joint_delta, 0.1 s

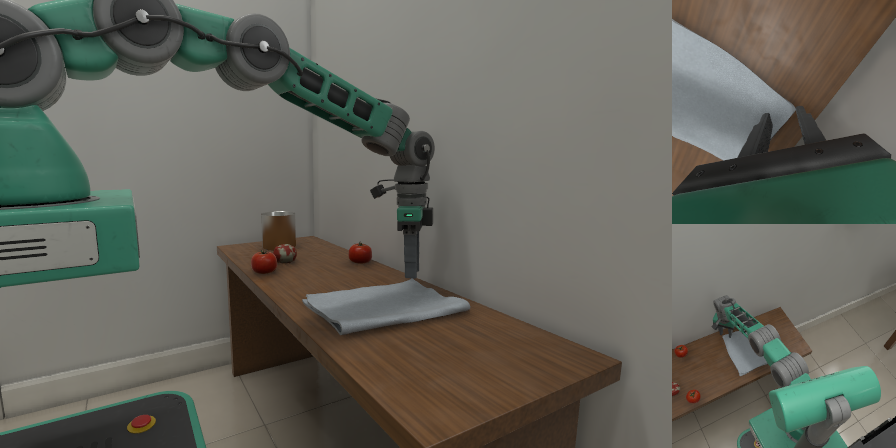R joints -4 69 12 38 2 60 48, 716 44 46, 3 -1 -100, 71 70 1, 40. Torso joints 267. Camera 179 -619 288, 46 87 -17, 89 -47 -1

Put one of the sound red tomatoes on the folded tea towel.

R473424527554529460416517
